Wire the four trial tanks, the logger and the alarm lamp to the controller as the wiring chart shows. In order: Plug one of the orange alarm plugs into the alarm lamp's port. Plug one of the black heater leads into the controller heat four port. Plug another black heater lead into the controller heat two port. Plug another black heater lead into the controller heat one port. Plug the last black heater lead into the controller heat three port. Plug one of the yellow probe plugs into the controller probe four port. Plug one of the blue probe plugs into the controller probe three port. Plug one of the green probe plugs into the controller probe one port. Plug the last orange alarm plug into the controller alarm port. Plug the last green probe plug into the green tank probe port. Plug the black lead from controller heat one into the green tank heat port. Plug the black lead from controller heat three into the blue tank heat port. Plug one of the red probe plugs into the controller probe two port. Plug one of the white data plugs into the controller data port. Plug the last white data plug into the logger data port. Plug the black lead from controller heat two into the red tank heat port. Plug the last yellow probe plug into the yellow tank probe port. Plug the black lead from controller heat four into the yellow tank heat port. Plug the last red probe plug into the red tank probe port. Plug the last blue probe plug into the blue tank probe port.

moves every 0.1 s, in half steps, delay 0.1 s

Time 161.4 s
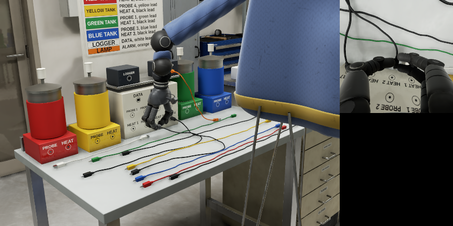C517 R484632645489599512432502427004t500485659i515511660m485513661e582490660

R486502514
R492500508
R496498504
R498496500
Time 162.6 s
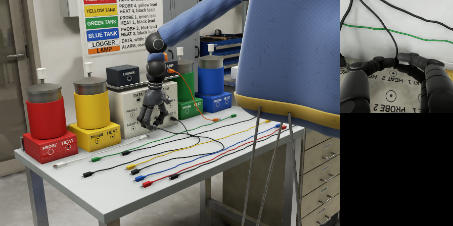C517 R479634651491599510433502426004t500485659i515511660m485513661e578492658

R492498506496500496500
R492498502
R494496504
R496496504
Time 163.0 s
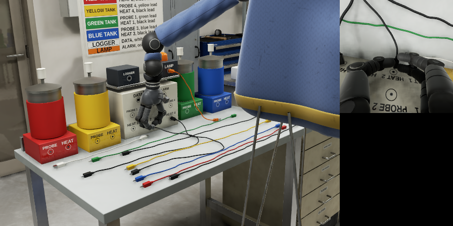C517 R477634653493599508433501426004t500485659i515511660m485513661e576492658

R496496504500500500500
R496498502e492500498
hold
R496496502
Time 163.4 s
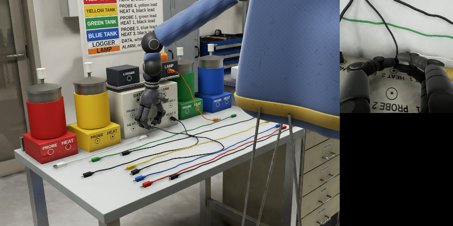C517 R477634653493599508433501426004t500485658i515511660m485513661e575492657

R496496502
hold
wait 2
R498496502500500500500
hold
